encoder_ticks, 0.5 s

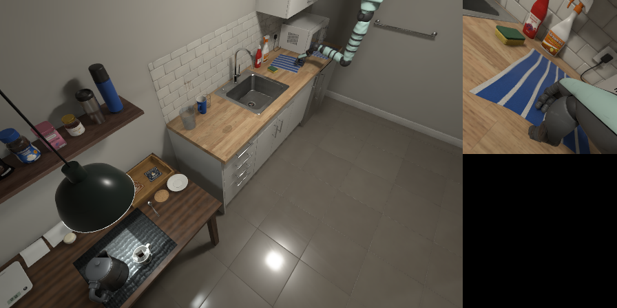R joints 14 -4 106 -29 -66 10, 427 -17 184, -4 0 -100, 99 11 -4, 34, tips 15 22 124, 23 72 126, 5 72 125, -13 71 122, -33 72 109. Torso joints 533. Base. Camera -401 2166 1397, 40 -50 -77, -78 -62 -1
2212,1999,3250,1714,1301,2163,34,15,22,124,23,72,126,5,72,125,-13,71,122,-33,72,109,533,0,0,2048

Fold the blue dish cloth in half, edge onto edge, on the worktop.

2198,1993,3231,1768,1320,2122,34,15,23,124,23,72,125,5,72,125,-13,71,122,-33,72,109,533,0,0,2048
